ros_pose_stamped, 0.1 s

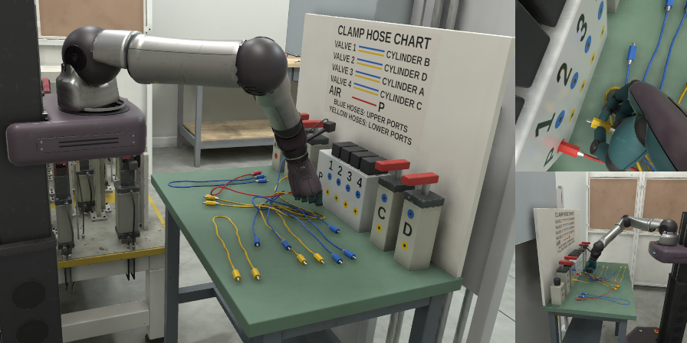R 616 -49 900, 51 46 -73, -9 -81 -58, 1, tips 18 35 106, 18 57 109, 7 45 62, -10 43 56, -22 42 51. Base. Camera -162 -1027 1393, 49 81 -33, 86 -50 7
pose: {position: {x: 0.6161, y: -0.0487, z: 0.9004}, orientation: {x: -0.922, y: 0.119, z: -0.237, w: 0.281}}
gripper: {position: 0.0008}
thumb: {thumb_x: 0.0175, thumb_y: 0.0354, thumb_z: 0.1064}
index: {index_x: 0.0185, index_y: 0.0572, index_z: 0.1087}
middle: {middle_x: 0.0066, middle_y: 0.0450, middle_z: 0.0622}
ring: {ring_x: -0.0100, ring_y: 0.0427, ring_z: 0.0557}
little: {little_x: -0.0218, little_y: 0.0420, little_z: 0.0509}
base: {forward: 0.0000, left: 0.0000, turn_left: 0.000}

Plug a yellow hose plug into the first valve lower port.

pose: {position: {x: 0.6269, y: -0.0496, z: 0.9014}, orientation: {x: -0.925, y: 0.133, z: -0.223, w: 0.277}}
gripper: {position: 0.0000}
thumb: {thumb_x: 0.0215, thumb_y: 0.0618, thumb_z: 0.0864}
index: {index_x: 0.0244, index_y: 0.0309, index_z: 0.0875}
middle: {middle_x: 0.0066, middle_y: 0.0451, middle_z: 0.0622}
ring: {ring_x: -0.0101, ring_y: 0.0430, ring_z: 0.0556}
little: {little_x: -0.0213, little_y: 0.0415, little_z: 0.0515}
base: {forward: 0.0002, left: 0.0000, turn_left: 0.000}
